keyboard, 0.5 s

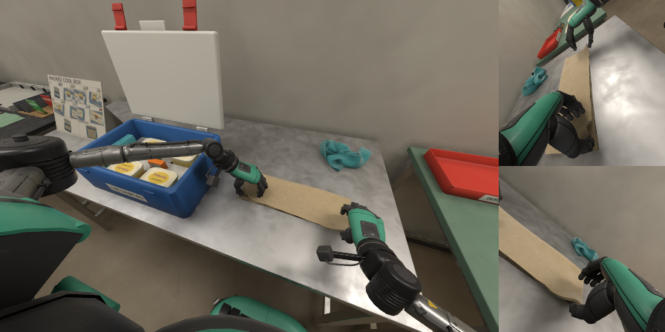R 266 475 228, 13 90 41, 28 -44 86, 47, tips 15 16 124, 21 78 125, 4 77 125, -12 78 122, -28 80 109. L -13 485 348, 0 100 0, -100 0 3, 48, tips 15 -15 124, 21 -78 125, 4 -78 125, -13 -79 121, -28 -81 109. Base. Head 20 40. Camera 1333, -2 71 71, 100 3 0

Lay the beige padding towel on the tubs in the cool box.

R> d10 r49 s16 k2 q4 j1 L> d12 r47 w1 e3 z22 thumb 0 6 0 index 0 -6 0 middle 0 -6 0 ring 0 -6 0 little 1 -6 -1
